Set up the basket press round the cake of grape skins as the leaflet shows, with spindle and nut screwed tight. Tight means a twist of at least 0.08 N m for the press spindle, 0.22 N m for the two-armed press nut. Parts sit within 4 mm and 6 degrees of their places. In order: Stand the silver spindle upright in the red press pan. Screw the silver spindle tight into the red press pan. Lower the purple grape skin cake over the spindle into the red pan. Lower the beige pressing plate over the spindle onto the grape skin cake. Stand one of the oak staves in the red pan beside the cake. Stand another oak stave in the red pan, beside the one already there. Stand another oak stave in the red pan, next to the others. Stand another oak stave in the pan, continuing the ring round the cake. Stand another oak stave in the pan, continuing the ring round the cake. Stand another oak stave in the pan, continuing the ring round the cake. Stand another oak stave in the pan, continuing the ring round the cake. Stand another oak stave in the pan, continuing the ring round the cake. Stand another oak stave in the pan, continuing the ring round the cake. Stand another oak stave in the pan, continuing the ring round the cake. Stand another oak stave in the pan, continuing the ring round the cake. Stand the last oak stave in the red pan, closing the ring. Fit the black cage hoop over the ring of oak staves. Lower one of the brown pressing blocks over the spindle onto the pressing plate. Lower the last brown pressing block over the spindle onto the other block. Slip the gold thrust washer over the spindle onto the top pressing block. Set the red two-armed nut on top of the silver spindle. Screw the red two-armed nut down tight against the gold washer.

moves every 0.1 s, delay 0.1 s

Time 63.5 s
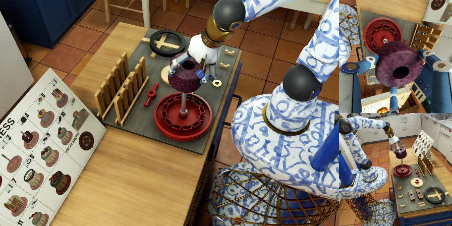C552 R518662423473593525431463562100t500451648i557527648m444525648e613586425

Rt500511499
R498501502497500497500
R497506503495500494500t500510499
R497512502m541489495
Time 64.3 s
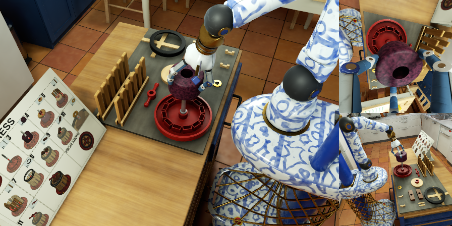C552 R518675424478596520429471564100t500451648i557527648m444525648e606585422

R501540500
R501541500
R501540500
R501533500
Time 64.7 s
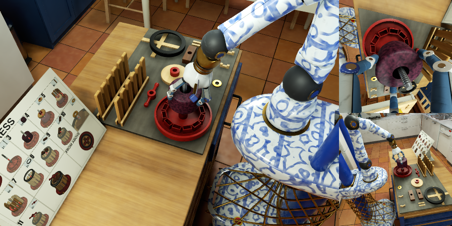C552 R518694424478596520429470564100t500451648i557527648m444525648e596585416

R501524500
R501512500m541490495
hold
R501498500
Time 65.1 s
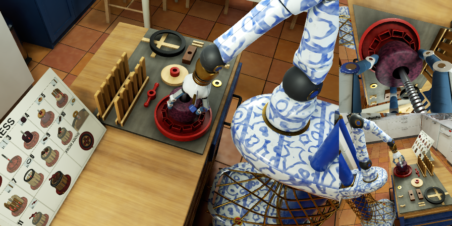C552 R518701424478595520429470564100t500451648i557527648m444525648e591585414

Rt500509499
R500499499m542490495
R500502499i460491496
R500506499
R500508500
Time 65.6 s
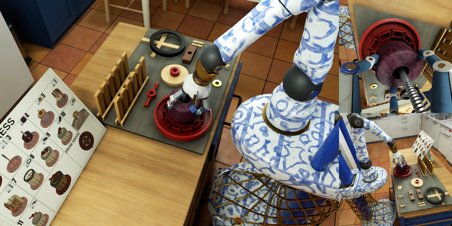C552 R518702424478595520429470564100t500451648i557527648m444526648e589585413

R501509500
R501511500
R500513500
R499509501499500499500
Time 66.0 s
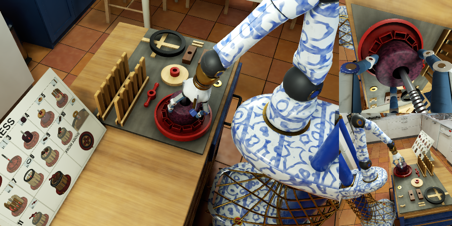C552 R518706424477595521429469563100t500451648i557527648m444526648e586586411

R499504502i459491496
hold
hold
R499502502498500498500t500504500i481493501m520492500
R499501502t500500501i500499500m500500501
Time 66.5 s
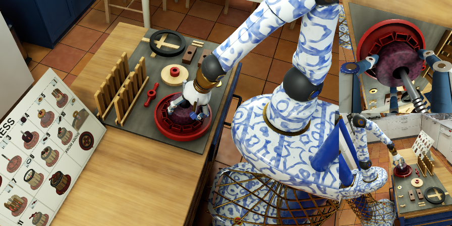C552 R518708424476595521429468563101t500451648i557527648m443526648e585586411

Rt500499500i501501500m499501500
R500500502t500499500i501501500m499501500
R500499502t500498499i501502500m499501500
R500498502t500497499i502501500m499501500
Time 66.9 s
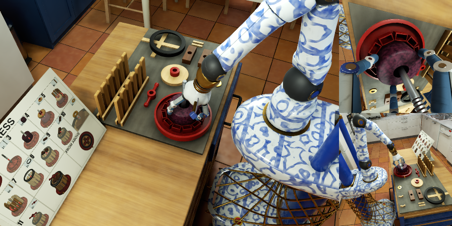C552 R518707424476595521429468563106t500449648i560528648m440527648e585586411

R500492502t500487500i508508500m494507500
R499483502t500481499i511511499m489512499
R499472502t500477499m490511499
R500466501t500485499i504505499m494507499
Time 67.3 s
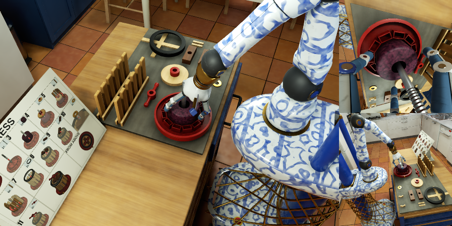C552 R517701424477595520429469563137t500430647i570538647m430538647e591585414

R501462499i501502500m499503500
R501462500m502500500
R500461500i499500500m503499500
R500463500i497499500m503499500e518501512
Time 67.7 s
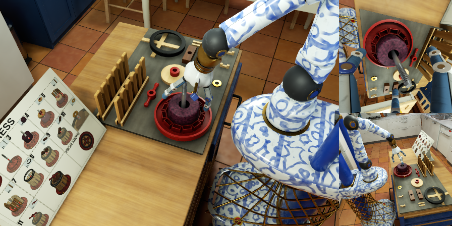C552 R518684424478596519429471564142t500422647i571540647m431539647e603584419

R500471500i496499500
R500480501
R500489500
hold
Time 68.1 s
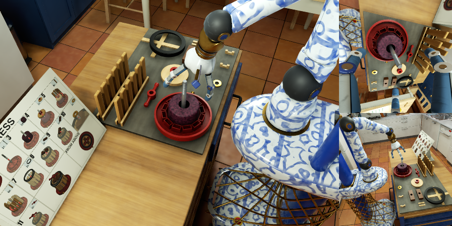C552 R518674424478596519429471564140t500422647i567539647m432539647e607585422

hold
hold
R498501509499500499500t500505500i496498500m504498500
R496501520498500498500t500511500i491495500m509495500
R493501534497500496500t500511500i491495500m509495500
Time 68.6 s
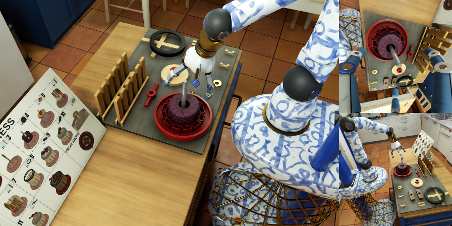C552 R517675426479596518428472564134t500425647i565538647m435538647e605585422

R492502546496500495500t500509499i491495499m509495499
R490503555495500494500t500505499i492495499m509495499
R489504560494500493500t500504500i491495500m509494500
R489506559494500493500t500505500i490494500m510494500
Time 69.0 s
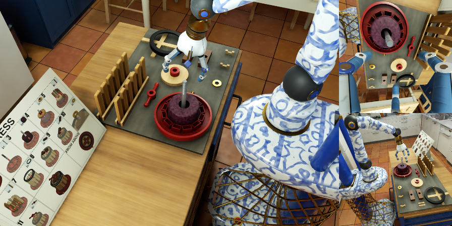C552 R514676447488599511426484566108t500436646i553531647m447531646e591585418

R489511557495500494500t500507500i490494500m511494500
R491521551496500495500t500508500i490494500m510494500
R493532542497500496500t500509500i490494500m510494500
R495540530498500498500t500508500i490494500m510494500
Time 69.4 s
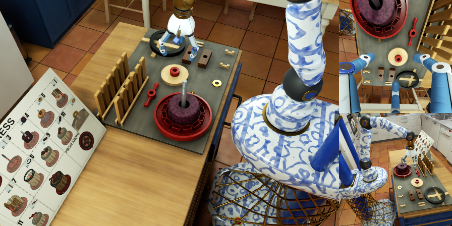C552 R510683470497600502426496567085t500444646i542524647m459524647e566592419

R496545521499500499500t500508500i491495500m509495500
R497546516t500509500i496497500m504498500
R498544514500499500500t500512500i497498500m503498500
R499534510t500502500i496498499m504498499e479516509
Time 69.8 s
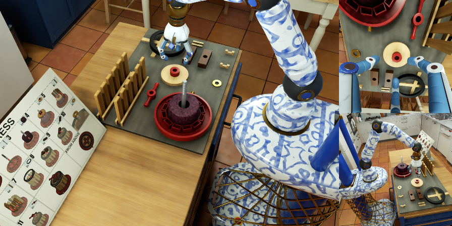C552 R508702480500600500426500567064t500455646i533519647m467519647e552601426

R499523506500500500500t500509499i485491496m515491496e486511505
R500511502t500503500i499500500m501500500
Rt500507499i495497499m505497499
Rt500501501i507504502m493504502
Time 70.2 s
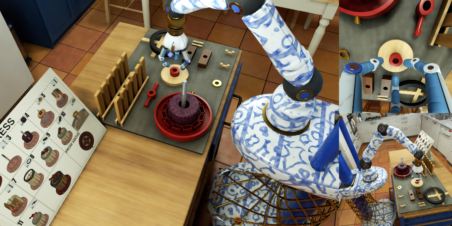C552 R508710482500600500425500567048t500463646i525515645m475515645e549604427

hold
hold
hold
R499511500
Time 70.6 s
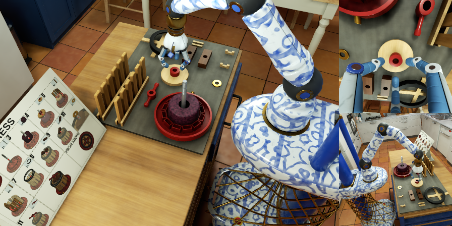C552 R508710482500600500425500567055t500464647i530518647m470518647e549604427

R499521501
R500524501
R501521500
R500512500
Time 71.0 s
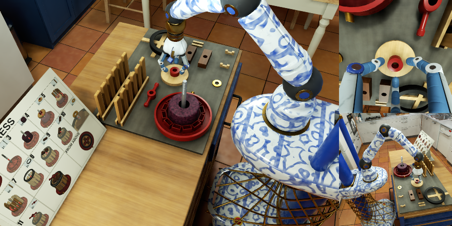C552 R508719482500600500425500567055t500464647i531518647m469518647e545608429

hold
hold
hold
Rt500506500i495497500m504497500
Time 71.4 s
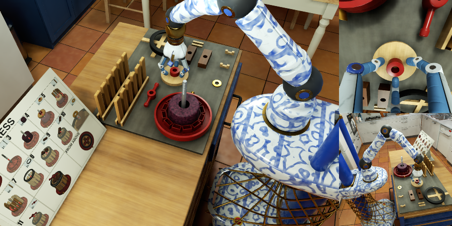C552 R508721482500600500425500567055t500464647i531518647m469518647e544608430

hold
Rt500506500m505497500
Rt500506500i495497500m505498500
Rt500506500i495497500m505498500
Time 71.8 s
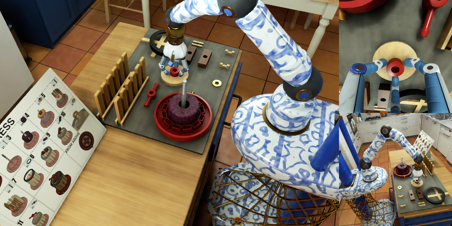C552 R508721483500600500425500567043t500471647i526515647m474515647e544608430

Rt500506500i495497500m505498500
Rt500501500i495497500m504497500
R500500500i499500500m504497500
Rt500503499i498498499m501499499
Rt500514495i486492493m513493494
